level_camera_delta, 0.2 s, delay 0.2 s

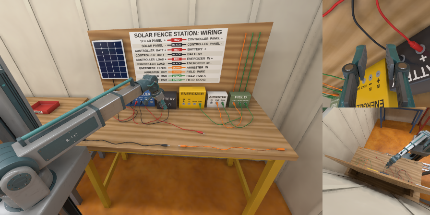R -16 574 900, 30 93 21, -57 0 82, 28. Base. Camera 673, -3 54 84, 100 5 0

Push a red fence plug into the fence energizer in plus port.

R572502442499543499500
